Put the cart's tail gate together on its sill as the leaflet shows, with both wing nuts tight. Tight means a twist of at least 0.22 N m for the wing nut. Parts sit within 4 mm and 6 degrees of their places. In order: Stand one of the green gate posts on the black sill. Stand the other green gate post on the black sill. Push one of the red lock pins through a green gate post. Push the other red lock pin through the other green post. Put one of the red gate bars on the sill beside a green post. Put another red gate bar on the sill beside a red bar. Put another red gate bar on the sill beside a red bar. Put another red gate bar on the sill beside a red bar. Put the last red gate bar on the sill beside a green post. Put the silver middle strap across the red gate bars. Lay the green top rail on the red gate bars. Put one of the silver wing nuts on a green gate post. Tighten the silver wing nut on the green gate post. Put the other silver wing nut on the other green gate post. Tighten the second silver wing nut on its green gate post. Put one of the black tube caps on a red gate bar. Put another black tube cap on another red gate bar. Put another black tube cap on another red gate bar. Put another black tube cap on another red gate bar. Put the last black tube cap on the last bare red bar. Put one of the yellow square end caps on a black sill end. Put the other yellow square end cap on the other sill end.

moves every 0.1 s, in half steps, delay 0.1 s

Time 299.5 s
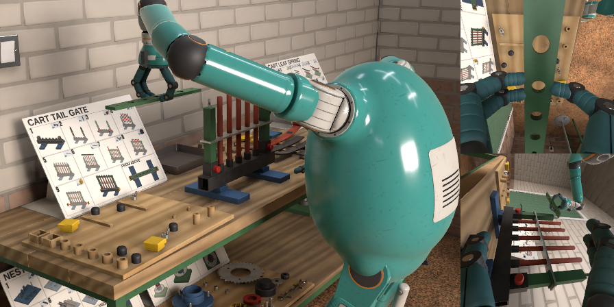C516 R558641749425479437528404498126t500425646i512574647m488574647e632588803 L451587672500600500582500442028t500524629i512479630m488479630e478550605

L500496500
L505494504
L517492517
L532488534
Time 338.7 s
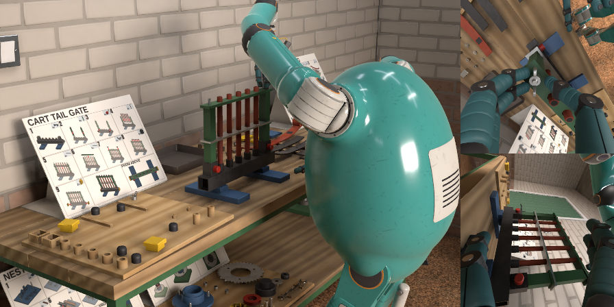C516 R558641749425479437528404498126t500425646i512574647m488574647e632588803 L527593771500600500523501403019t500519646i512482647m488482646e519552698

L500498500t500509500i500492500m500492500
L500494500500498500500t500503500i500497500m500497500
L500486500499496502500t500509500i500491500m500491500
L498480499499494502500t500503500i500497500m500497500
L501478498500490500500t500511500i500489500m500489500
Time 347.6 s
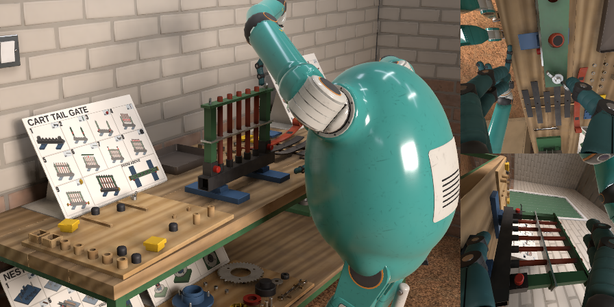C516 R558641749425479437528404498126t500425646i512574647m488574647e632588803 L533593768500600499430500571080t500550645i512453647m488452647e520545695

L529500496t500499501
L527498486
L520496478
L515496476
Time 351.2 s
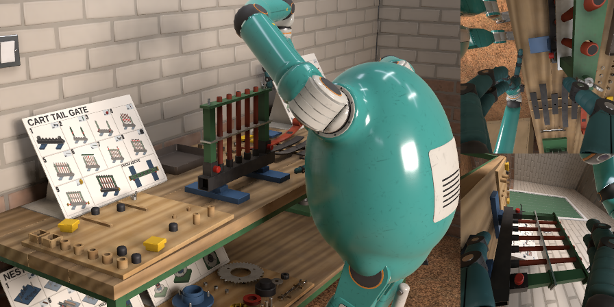C516 R558641749425479437528404498126t500425646i512574647m488574647e632588803 L538593758500600499430500571075t500545645i512453647m488452647e513539688

L497500500t500504500
L494496498t500505500
L487494497
L483494496t500504500
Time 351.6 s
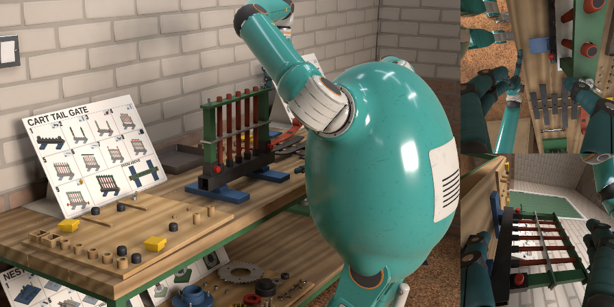C516 R558641749425479437528404498126t500425646i512574647m488574647e632588803 L537593758500600499430500571078t500547645i512453647m488452647e513539688

L477498499t500504500
L476498504
L478498508
L483498512
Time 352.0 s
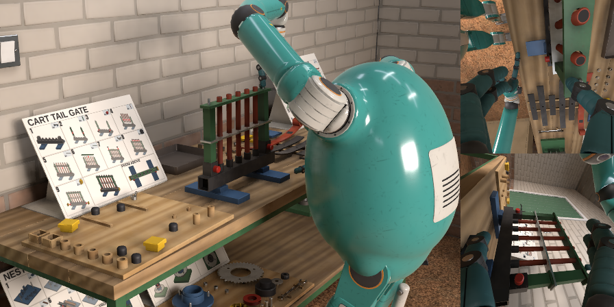C516 R558641749425479437528404498126t500425646i512574647m488574647e632588803 L533592758500600499430500571079t500549646i512453647m488452647e511539687

L486500517t500504500
L491500521
L494500521
L499500517
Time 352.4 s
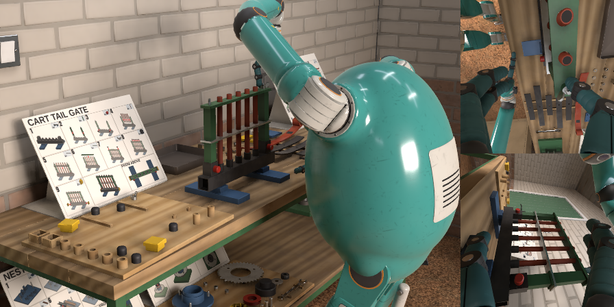C516 R558641749425479437528404498126t500425646i512574647m488574647e632588803 L530592761500600499430500571079t500548646i512453647m488452647e513541689

L500500513
Lt500504499
hold
hold
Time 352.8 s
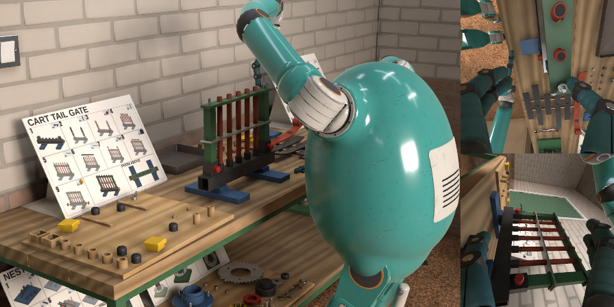C516 R558641749425479437528404498126t500425646i512574647m488574647e632588803 L530592763499600499429500571080t500550645i512453647m488452647e515542691

L500498500
L497496497
L495494496t500502500
L497490495t500501500
L498484496t500498501
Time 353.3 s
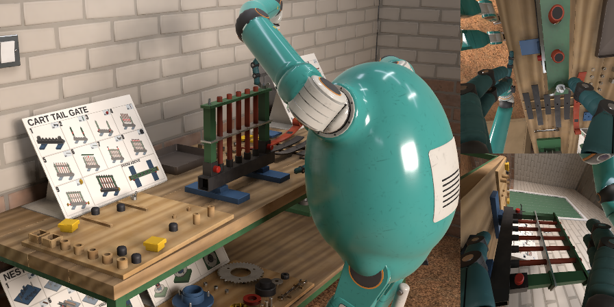C516 R558641749425479437528404498126t500425646i512574647m488574647e632588803 L529591763499600499430500571083t500552645i512453647m488452647e514542691

L498478499500498500500t500494501i500503500m500503500
L499480502500490500500i500502500m500502500
L499484502500478500500t500496500i500502500m500503500
L498492506500458500500t500497500i500504500m500505500
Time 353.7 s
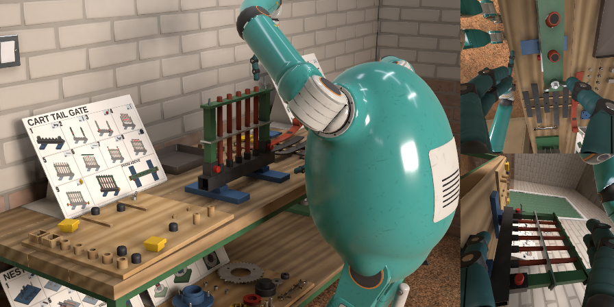C516 R558641749425479437528404498126t500425646i512574647m488574647e632588803 L529587763500600500427500569077t500548646i512454647m488454647e515540690

L497496510500440500500t500493500i500504500
L496500512500432500500t500491500i500505500m500505500
L496500512502428501500t500491500i500508500m500508500
L497500513502430501500t500500499i500502500m500502500
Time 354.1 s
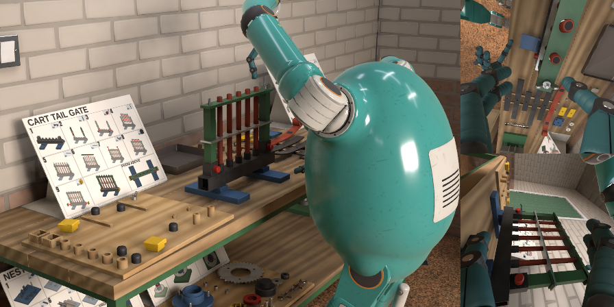C516 R558641749425479437528404498126t500425646i512574647m488574647e632588803 L528586764500600499406500534067t500542646i512458647m488458647e518540692

L497498513500430500500t500496499i500505499m500505499
L496500512500428500500t500495500i500505500m500505500
L496500512500428500500t500491500i500509500m500509500
L496500512500430500500t500492500i500508500
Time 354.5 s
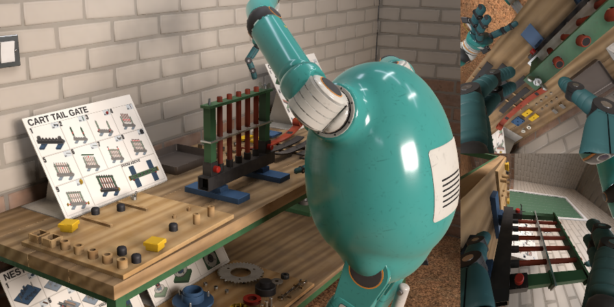C516 R558641749425479437528404498126t500425646i512574647m488574647e632588803 L527586767500600500402500481056t500537645i512463646m488464646e522541694

L496500512500430500500t500496500i500503500m500503500
L496500512500430503500t500497500i500503500m500503500
L496500512502432501500t500495500i500505500m500505500
L497500510500444500500
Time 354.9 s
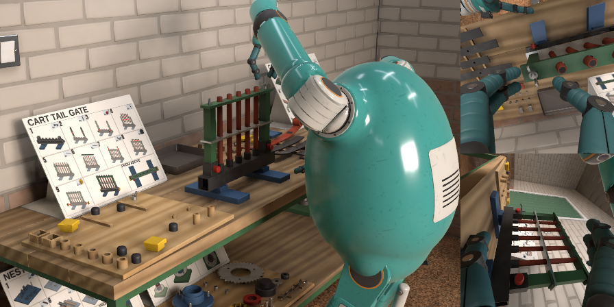C516 R558641749425479437528404498126t500425646i512574647m488574647e632588803 L526586770499600499425499434043t500530645i512470647m488470647e527543697

L497500507500460500500t500495500i500505500m500505500
L499502504500480500500t500496500i500505500m500505500
L499500502500494500500t500499500i500501500m500501500
Lt500495499i500504499m500504499
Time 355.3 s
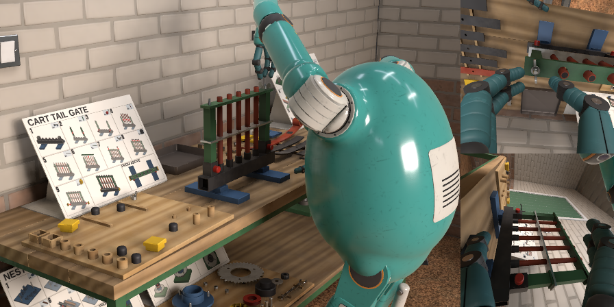C516 R558641749425479437528404498126t500425646i512574647m488574647e632588803 L526586771500600500449499414031t500524645i512476647m488476647e530546699

Lt500499500i500501500m500501500
Li500503500m500503500
L501502498t500499500i500502500
L501506498500498500500t500500501i500501500
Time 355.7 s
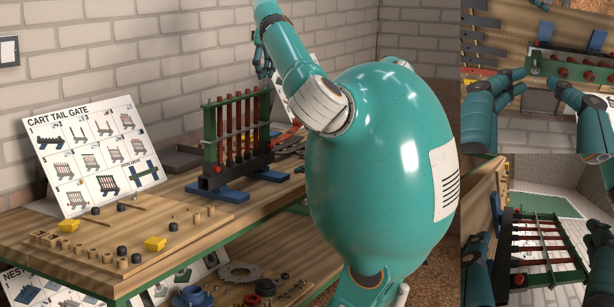C516 R558641749425479437528404498126t500425646i512574647m488574647e632588803 L526586771500600499449499414026t500522645i512478646m488478646e530546700

L501508498
L500512497500498500500t500501500
L498512499500498500500t500500499i500501500
L498510499500496500500t500499500
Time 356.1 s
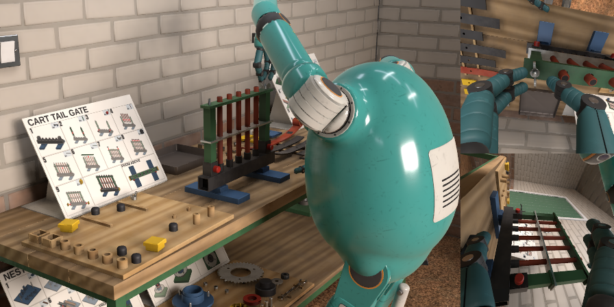C516 R558641749425479437528404498126t500425646i512574647m488574647e632588803 L526588771500600499451499413025t500522646i512479646m488480646e528545698

L501510498
L501510498501498498500t500498500i500501500m500502500
L500510500501498498500t500499500m500501500
L500510500500498500500
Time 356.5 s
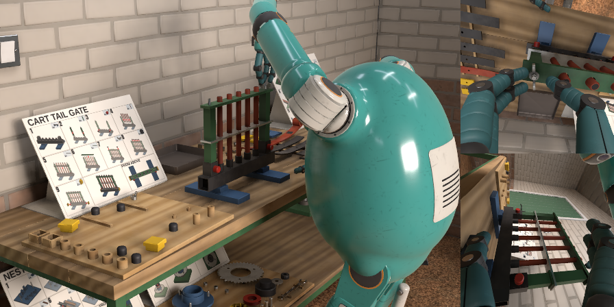C516 R558641749425479437528404498126t500425646i512574647m488574647e632588803 L526590771500600500453500412023t500520646i512480646m488480646e526544697

L500512500500498500500
L499512502
L499510502
L500510500
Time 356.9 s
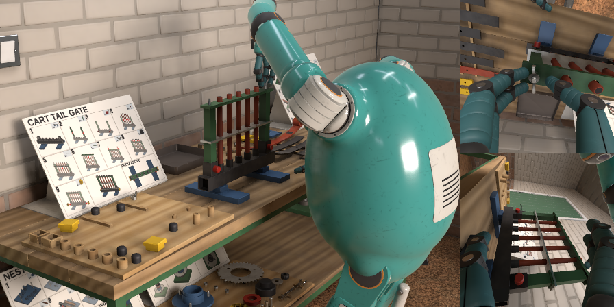C516 R558641749425479437528404498126t500425646i512574647m488574647e632588803 L526593771500600500453500411022t500520645i512481646m488481646e525544697

L500508500
hold
hold
L503500500t500498500i500501500m500501500
Lt500495500i500504500m500505500
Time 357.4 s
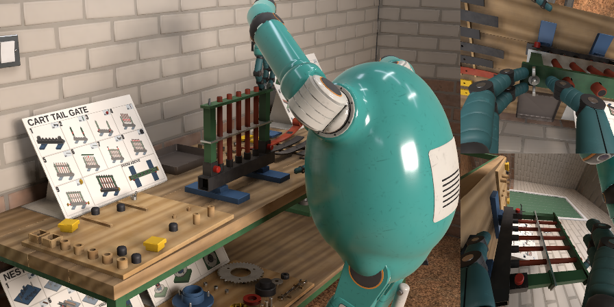C516 R558641749425479437528404498126t500425646i512574647m488574647e632588803 L526594771500600500453500411022t500520645i512481646m488481646e524545697

hold
Lt500495500i500504500m500505500
Lt500495500i500504500m500505500
Lt500495500i500504500m500505500
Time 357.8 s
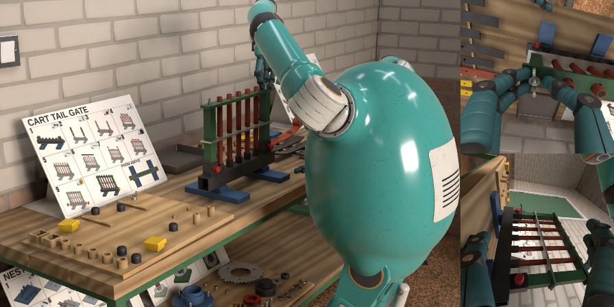C516 R558641749425479437528404498126t500425646i512574647m488574647e632588803 L526594771500600500453500412014t500515645i512484646m488485646e524544697

Lt500495500i500504500m500505500
Lt500500499i500502500m500499500
Lt500490495i500507497m500508496
Lt500481490i500515494m500515493
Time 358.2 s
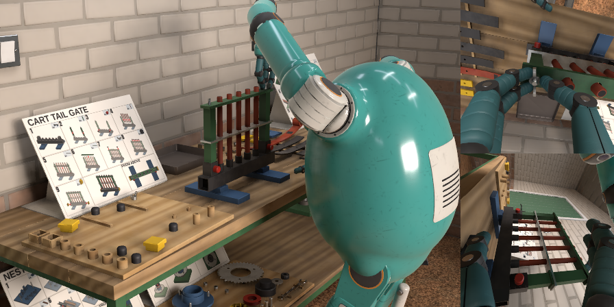C516 R558641749425479437528404498126t500425646i512574647m488574647e632588803 L526594771500600500453500411008t500512646i512487647m488487647e524544697

Lt500474485i500520490m500521490
hold
Lt500476486i500520490
Lt500477487
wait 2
L500498503500508500500
L500498503500520500500
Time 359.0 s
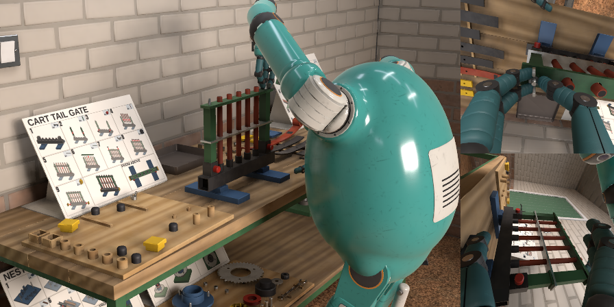C516 R558641749425479437528404498126t500425646i512574647m488574647e632588803 L526594771500600500453500412004t500509644i512488646m488489646e524544697

L500498500500534500500
L500498500500542500500
L500496500500546500500
L502496501500546500500
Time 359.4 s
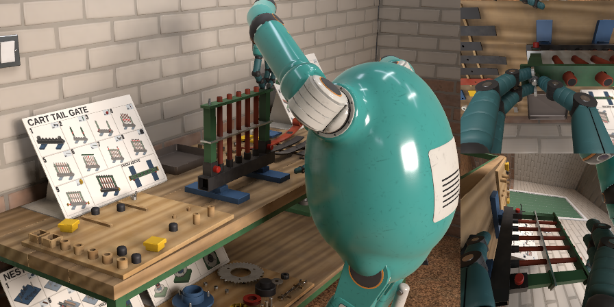C516 R558641749425479437528404498126t500425646i512574647m488574647e632588803 L526594771500600500435500424003t500509644i512487646m488491646e524545697

L499498502500546500500
L500502500500546500500t500482490i500523488
L500504500500546500500
L502504501500546500500
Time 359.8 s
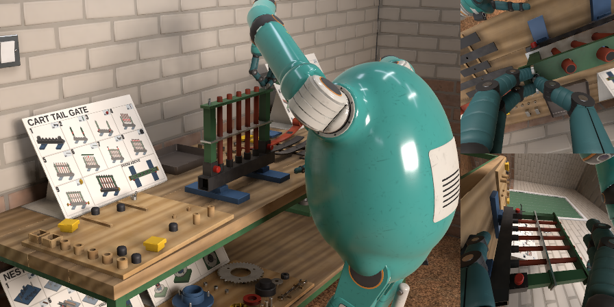C516 R558641749425479437528404498126t500425646i512574647m488574647e632588803 L526593771500600500413500451000t500504642i512488646m488493645e524546697

L502504501500546500500
L500504500500546500500
L500504500497546500500t500484492i500524488m500515493
L502504501497546500500
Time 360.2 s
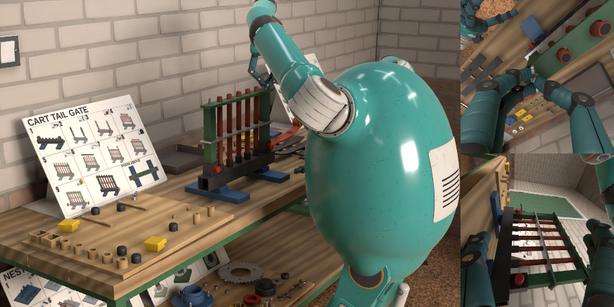C516 R558641749425479437528404498126t500425646i512574647m488574647e632588803 L526593772500600501401500484000t500504642i512488646m488493645e524547698

L502504501500546500500
L500506500500548500500
L500506500500548500500
L503506500498546499500
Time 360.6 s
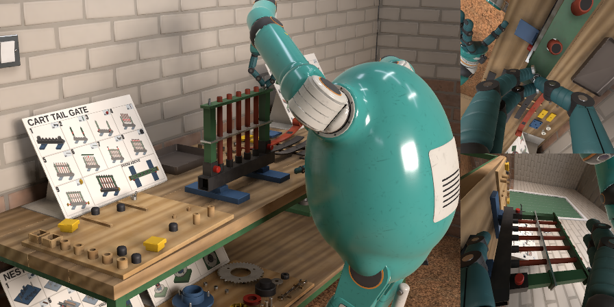C516 R558641749425479437528404498126t500425646i512574647m488574647e632588803 L526593772500600500402499519000t500504642i512488646m488493645e524548698

L503506500498546499500
L503506500499546502500
L503506500499546502500
L502506501498546499500
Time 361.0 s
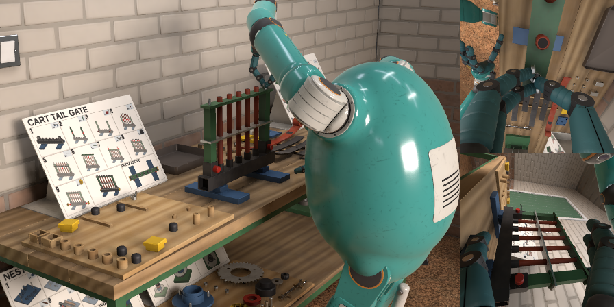C516 R558641749425479437528404498126t500425646i512574647m488574647e632588803 L526593772499600500414499551000t500504642i512488646m488493645e524548699

L499504502498546499500t500485492i500524487m500515492
L502504501500546500500
L502504501500546500500
L502504501500548500500
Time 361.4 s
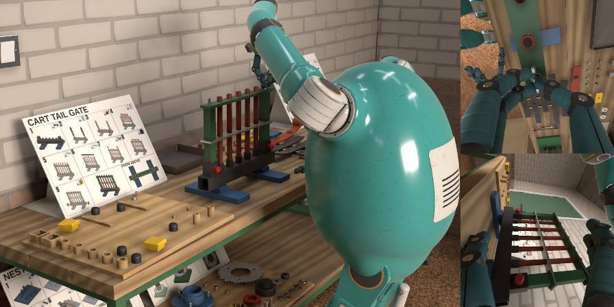C516 R558641749425479437528404498126t500425646i512574647m488574647e632588803 L527593772500600500436500577000t500505642i512488646m488493645e524549699

L502506501499548502500
L500506500499546502500
L502506501498546499500
L502506501498546499500
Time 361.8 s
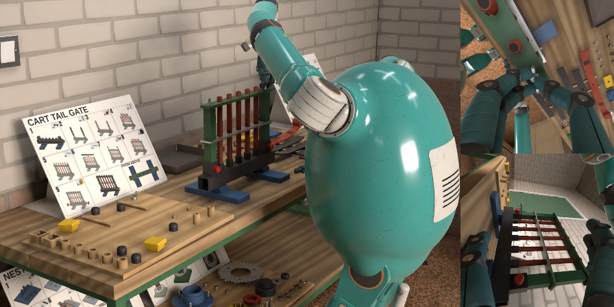C516 R558641749425479437528404498126t500425646i512574647m488574647e632588803 L527593772499600500467499594000t500505642i512488646m488493645e524550699

L503506500500546500500i500525486
L503504500500546500500
L502504501499546502500
L502504501499548502500
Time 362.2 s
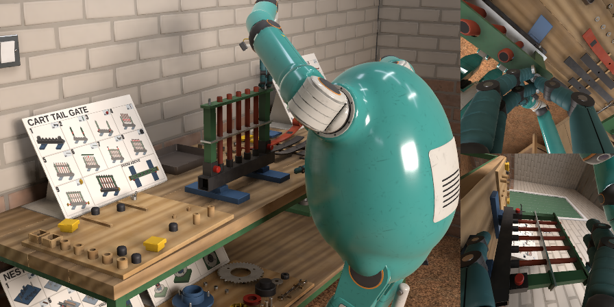C516 R558641749425479437528404498126t500425646i512574647m488574647e632588803 L527593772500600500501500600000t500505642i512488646m488493645e524550699

L503504500500548500500
L503504500498544499500t500486493i500526485
L502504501498534499500
L502504501500524500500
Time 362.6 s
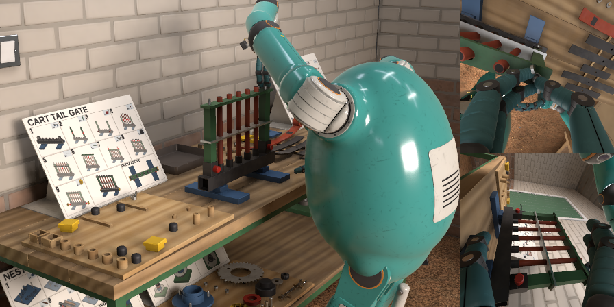C516 R558641749425479437528404498126t500425646i512574647m488574647e632588803 L527593772500600500534500594000t500505642i512488646m488494645e523550699

L502506501500518500500m500512493
L502506501500516500500
L499500502500500500500
hold
